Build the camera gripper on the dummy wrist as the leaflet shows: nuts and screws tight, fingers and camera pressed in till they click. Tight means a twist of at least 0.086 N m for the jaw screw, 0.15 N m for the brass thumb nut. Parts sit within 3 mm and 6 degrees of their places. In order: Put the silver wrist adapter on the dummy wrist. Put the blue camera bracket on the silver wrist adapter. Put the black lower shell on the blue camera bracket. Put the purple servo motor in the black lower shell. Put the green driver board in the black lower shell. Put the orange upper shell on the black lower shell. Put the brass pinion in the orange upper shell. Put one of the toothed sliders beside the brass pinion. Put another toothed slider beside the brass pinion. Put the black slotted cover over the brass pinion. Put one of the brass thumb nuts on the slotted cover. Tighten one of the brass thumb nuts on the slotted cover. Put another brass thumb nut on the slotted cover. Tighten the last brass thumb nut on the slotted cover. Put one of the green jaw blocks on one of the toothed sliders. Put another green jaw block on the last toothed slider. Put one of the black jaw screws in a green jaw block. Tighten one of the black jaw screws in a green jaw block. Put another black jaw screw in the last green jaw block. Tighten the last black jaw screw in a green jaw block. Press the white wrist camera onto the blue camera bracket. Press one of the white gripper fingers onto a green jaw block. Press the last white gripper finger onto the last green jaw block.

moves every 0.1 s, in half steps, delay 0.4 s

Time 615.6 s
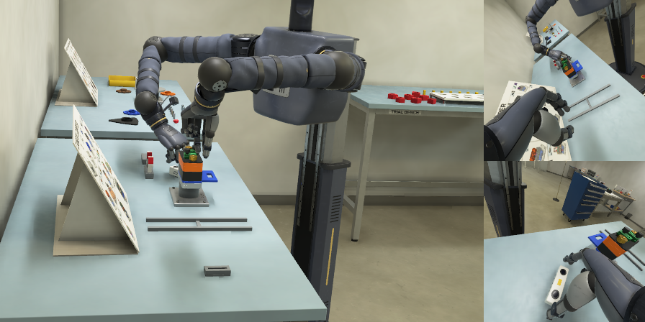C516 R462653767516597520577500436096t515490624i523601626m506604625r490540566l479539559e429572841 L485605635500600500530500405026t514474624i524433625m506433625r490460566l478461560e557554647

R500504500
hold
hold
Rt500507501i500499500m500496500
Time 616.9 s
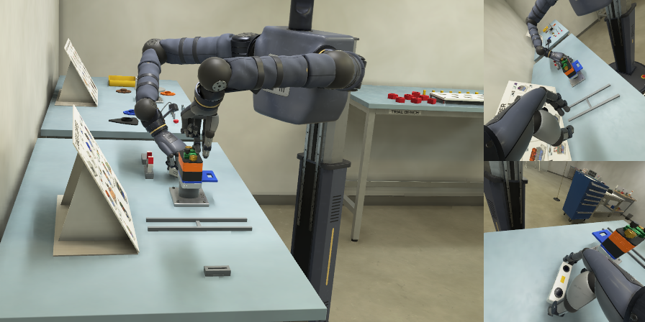C516 R462657767516597520578500437089t515495624i524602625m506595625r490540566l479539559e429574839 L485605635500600500530500405026t514474624i524433625m506433625r490460566l478461560e557553647

Rt500512502i500495502m500497500r500500498l500500498
Rt500519502i499492502m500494499r500500497
Rt500518501i499492502m500491499l501500497
R500498500t500515501m500488499r500500497
R500486500i500496501m500486499r500500497l501501497
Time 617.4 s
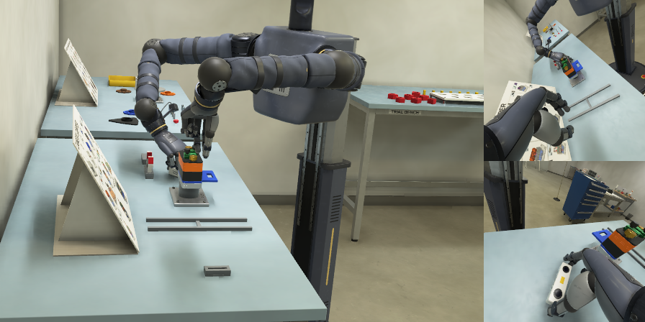C516 R462657767516597520578500437088t515495624i524603625m506592625r490540566l479539559e429574839 L485605635500600500530500405026t514474624i524433625m506433625r490460566l478461560e557553647

R500470500t499514501
R500446500r500500497l500500498
R500424500r500500497l500500498
R500398500e506458524
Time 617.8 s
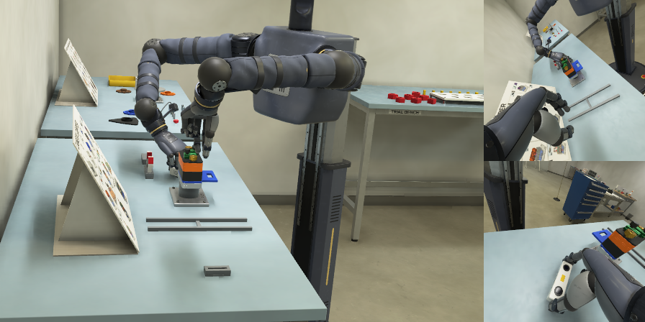C516 R462657767516597520578500437081t516500625i523597627m506594625r490540563l479539556e429574839 L485605635500600500530500405026t514474624i524433625m506433625r490460566l478461560e557553647

R502380499r500501497l500501498e506452524
R501372497501498497500e507454517
R504378494501490497500e501458497
R513408479500466500500
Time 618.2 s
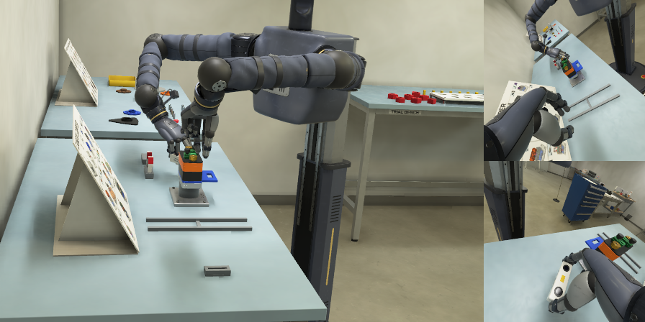C516 R461644767516597520577500437081t515500625i523597627m506594625r490540559l479540553e429570842 L485605635500600500530500405026t514474624i524433625m506433625r490460566l478461560e557553647

R523440462500444500500r499501499l500501499
R526470454502432499500
R525488452502430499500e477488375
R526498454500430500500r500502499e488488375
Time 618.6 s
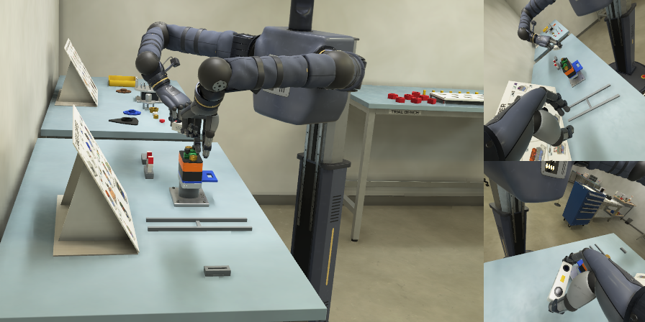C516 R462618766515597520581500441081t515500625i523597627m506594625r491541557l479541552e430560846 L485604635500600500530500405026t514474624i524433625m506433625r490460566l478461560e557554647

R528498458500432500500
R528498460500432500500
R528500458500432500500
R527502456500432500500e523494390
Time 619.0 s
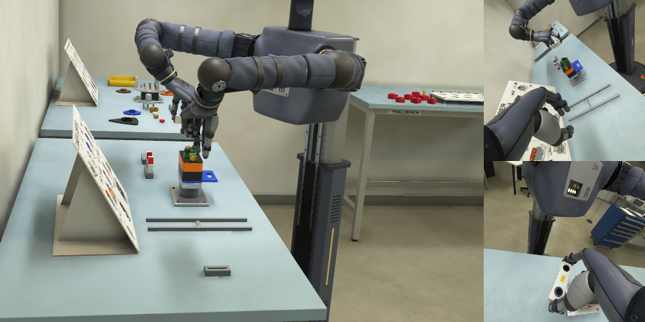C516 R467612757504597525599500487081t515500625i523597627m506594625r490542556l478542551e425556824 L485605635500600500530500405026t514474624i524433625m506433625r490460566l478461560e557553647

R527500456499432503500
R526498459499432503500
R527498460500432500500
R527500460500432500500e546480415
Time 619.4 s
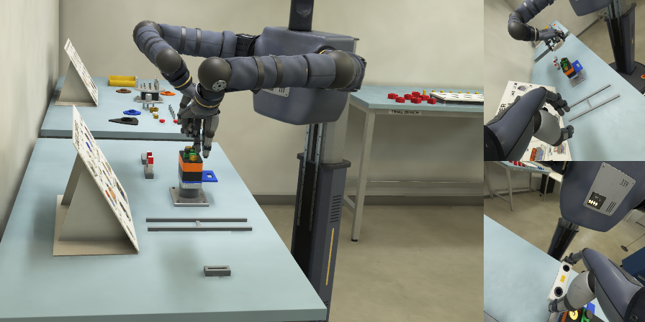C516 R473612748491597524593499537081t515500625i523596627m506594625r490543556l478542551e427556798 L485604635500600500530500405026t514474624i524433625m506433625r490460566l478461560e557554647

R526500459500432500500e553458421
R524498459498432501500e560448426
R525500461498432501500e556468437
R525508461500432500500e544518444
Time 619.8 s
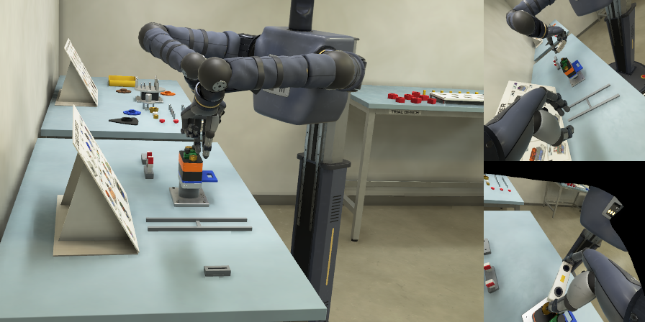C516 R478612739481597516563500578080t515500625i523596627m506594625r490543556l478542551e434556777 L485605635500600500530500405026t514474624i524433625m506433625r490460566l478461560e557554647

R523520462500434500500e532548454
R517554469498444501500e530558459
R512586477498458501500e520578472
R508596488500478500500e513588484 Le500500500
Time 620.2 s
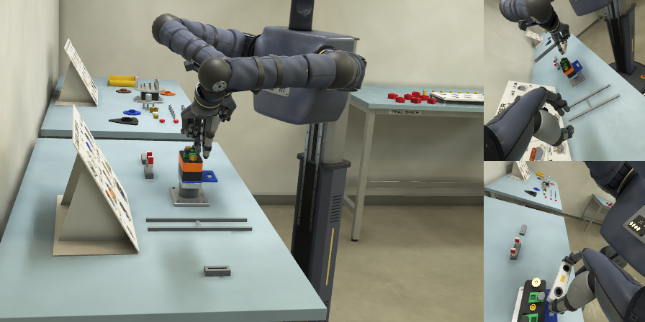C516 R483612729475597504517500599081t515500625i523596627m506594625r490543556l478542551e446548762 L485605635500600500530500405026t514474624i524433625m506433625r490460566l478461560e557553647

R505586496e506582498
R500562500498500501500e502560504
R499538503e502538504
R501518502
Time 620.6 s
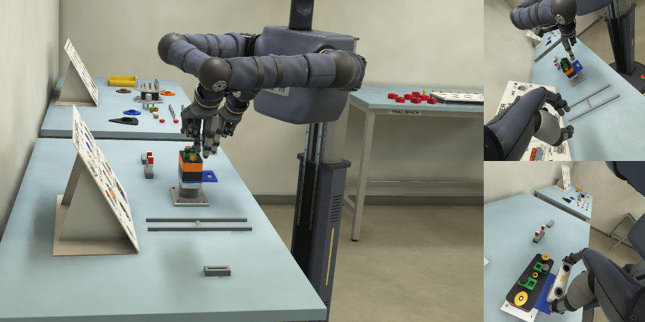C516 R487626723476597495479500598081t515500625i523596627m506594625r490543556l478542551e452560754 L485605635500600500530500405026t514474624i524433625m506433625r490460566l478461560e557553647

hold
hold
hold
hold
